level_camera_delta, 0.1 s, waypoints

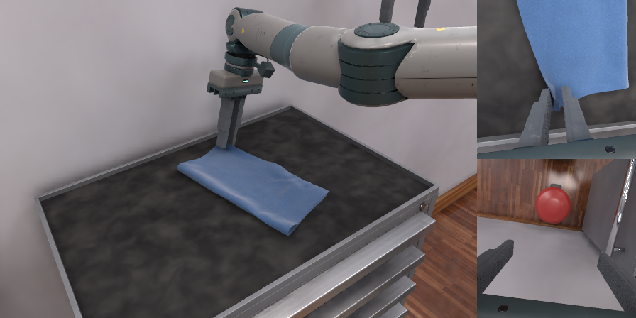R 405 310 1022, 0 100 0, -84 0 -55, 128. L -52 482 785, -22 96 -15, -67 -26 -70, 17. Camera 1468, -3 56 83, 100 5 0

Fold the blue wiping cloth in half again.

R500500500500500500500 L500499499500500500507
